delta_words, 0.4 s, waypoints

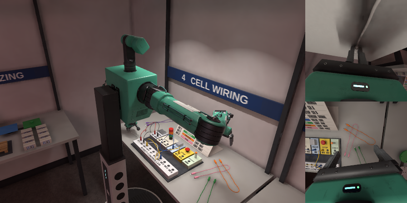R 428 751 1061, 24 94 25, 72 0 -69, 110. L -247 1073 1706, -36 82 45, -78 0 -63, 12. Base. Camera 1089, 0 42 91, 100 1 0

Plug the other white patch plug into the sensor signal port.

R right 0 L right 2 up 17 near 4 tipaway 0 close 6 B500500500
